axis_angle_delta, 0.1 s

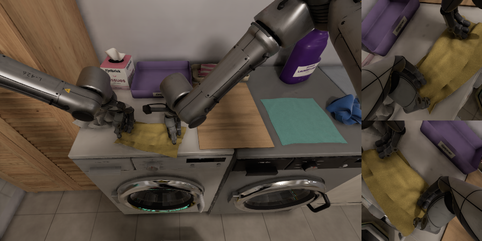R 509 30 24, -38 -6 -92, 91 15 -39, 29, tips 15 28 134, 25 72 136, 6 74 135, -11 75 131. L 534 216 25, -36 15 -92, -85 35 39, 30, tips 15 -27 134, 25 -73 135, 6 -74 135, -12 -75 131. Base. Head 0 49. Camera 133 1 551, 66 0 -75, 0 -100 0

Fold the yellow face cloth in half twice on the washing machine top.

right position: 1.1 -0.2 -0.2; rotation: -0.03 0.03 1.00 2.0; gripper: 3.3; thumb: 0.0 0.0 0.0; index: 0.1 0.7 0.1; middle: 0.0 0.0 0.0; ring: 0.0 0.1 0.0
left position: 0.0 0.1 -0.1; rotation: 0.21 0.03 0.98 2.0; gripper: 3.3; thumb: 0.0 0.0 0.0; index: 0.1 -0.5 0.1; middle: 0.0 -0.1 0.0; ring: 0.0 -0.1 0.0
base: 0.0 0.0 0.0
